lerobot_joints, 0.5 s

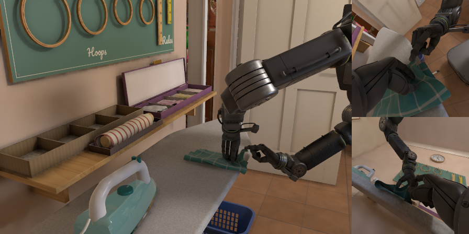R joints -12 -4 -27 63 -18 59 6, 363 78 885, 76 60 -25, 19 15 97, 0, tips 28 66 79, 24 90 103, 4 34 54, -8 31 49, -19 31 46. L joints 65 47 -105 106 65 -38 -10, 404 125 895, -2 20 -98, -24 95 19, 13, tips 13 -26 104, 17 -51 106, 4 -53 105, -11 -53 102, -23 -54 92. Torso joints 869. Base. Camera 89 1080 1366, 47 -83 -30, -87 -50 0
{"right_j1.pos": -11.7, "right_j2.pos": -4.5, "right_j3.pos": -26.6, "right_j4.pos": 62.6, "right_j5.pos": -17.5, "right_j6.pos": 58.5, "right_j7.pos": 5.7, "right_grip.pos": 0, "right_thumb_x.pos": 27.8, "right_thumb_y.pos": 65.9, "right_thumb_z.pos": 79.3, "right_index_x.pos": 23.7, "right_index_y.pos": 89.6, "right_index_z.pos": 102.6, "right_middle_x.pos": 4.5, "right_middle_y.pos": 34.2, "right_middle_z.pos": 53.8, "right_ring_x.pos": -8.2, "right_ring_y.pos": 31.4, "right_ring_z.pos": 49.2, "right_little_x.pos": -18.5, "right_little_y.pos": 31.1, "right_little_z.pos": 46.2, "left_j1.pos": 65.2, "left_j2.pos": 46.5, "left_j3.pos": -105.5, "left_j4.pos": 105.9, "left_j5.pos": 64.7, "left_j6.pos": -38.4, "left_j7.pos": -9.9, "left_grip.pos": 16, "left_thumb_x.pos": 12.6, "left_thumb_y.pos": -26.2, "left_thumb_z.pos": 104.2, "left_index_x.pos": 17.5, "left_index_y.pos": -51.5, "left_index_z.pos": 105.7, "left_middle_x.pos": 3.5, "left_middle_y.pos": -52.6, "left_middle_z.pos": 105.3, "left_ring_x.pos": -10.6, "left_ring_y.pos": -52.7, "left_ring_z.pos": 102.5, "left_little_x.pos": -23.3, "left_little_y.pos": -54.5, "left_little_z.pos": 92.1, "t1.pos": 869.5, "forward.pos": 0.0, "left.pos": 0.0, "turn_left.pos": 0.0}

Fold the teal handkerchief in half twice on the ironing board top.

{"right_j1.pos": -11.2, "right_j2.pos": -1.2, "right_j3.pos": -31.8, "right_j4.pos": 65.6, "right_j5.pos": -11.1, "right_j6.pos": 56.8, "right_j7.pos": 2.8, "right_grip.pos": 0, "right_thumb_x.pos": 28.0, "right_thumb_y.pos": 66.4, "right_thumb_z.pos": 78.9, "right_index_x.pos": 25.8, "right_index_y.pos": 106.8, "right_index_z.pos": 94.8, "right_middle_x.pos": 4.4, "right_middle_y.pos": 33.5, "right_middle_z.pos": 54.2, "right_ring_x.pos": -8.3, "right_ring_y.pos": 31.4, "right_ring_z.pos": 49.1, "right_little_x.pos": -18.3, "right_little_y.pos": 31.2, "right_little_z.pos": 46.1, "left_j1.pos": 64.6, "left_j2.pos": 46.0, "left_j3.pos": -105.8, "left_j4.pos": 104.6, "left_j5.pos": 64.2, "left_j6.pos": -38.2, "left_j7.pos": -10.0, "left_grip.pos": 24, "left_thumb_x.pos": 12.5, "left_thumb_y.pos": -25.9, "left_thumb_z.pos": 104.3, "left_index_x.pos": 17.5, "left_index_y.pos": -63.6, "left_index_z.pos": 106.7, "left_middle_x.pos": 3.5, "left_middle_y.pos": -52.8, "left_middle_z.pos": 105.4, "left_ring_x.pos": -10.6, "left_ring_y.pos": -52.8, "left_ring_z.pos": 102.4, "left_little_x.pos": -23.3, "left_little_y.pos": -54.5, "left_little_z.pos": 92.1, "t1.pos": 869.0, "forward.pos": 0.0, "left.pos": 0.0, "turn_left.pos": 0.0}
